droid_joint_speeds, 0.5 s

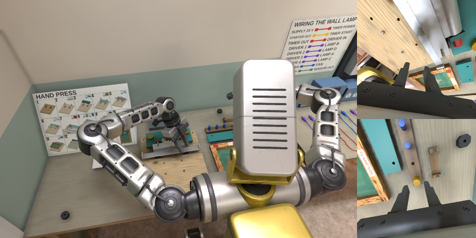R joints 106 36 -110 82 -75 81 -48, 519 -206 72, 0 0 -100, 100 0 0, 36. L joints 115 46 -112 110 128 -76 -81, 356 130 110, -29 -28 -92, 71 -71 0, 34. Torso joints 322. Base. Camera -216 229 814, 72 -10 -68, -17 -99 -3

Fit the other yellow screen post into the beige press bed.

[-0.04, -0.02, -0.02, -0.01, -0.03, -0.03, 0.01, 0.67, -0.01, -0.02, 0.00, -0.02, 0.00, 0.00, 0.00, 0.69, 0.000, 0.000, 0.000, 0.000]
